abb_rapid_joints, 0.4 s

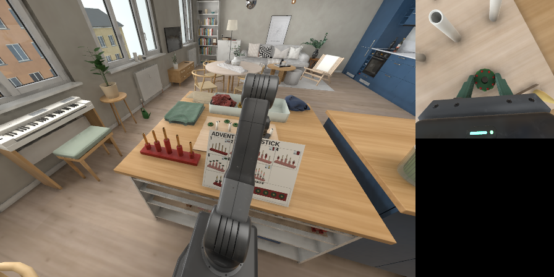R joints 5 52 78 -12 31 -153, 685 -138 25, 31 -13 -94, -38 -92 0, 48. Torso joints 455. Base. Head 15 40. Camera -85 21 666, 74 19 -65, 25 -97 0
MoveAbsJ [4.6,52.3,78.0,-11.6,31.2,-153.3], vmax, fine, tool0;
g_MoveTo 48.0;
Set_torso [455.0];
Set_base [0.0,0.0,0.0];
Set_head [14.7,40.1];

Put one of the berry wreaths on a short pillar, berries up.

MoveAbsJ [4.5,50.6,77.8,-11.1,33.1,-153.9], vmax, fine, tool0;
g_MoveTo 40.6;
Set_base [-0.1,0.0,0.0];
Set_head [14.5,40.1];
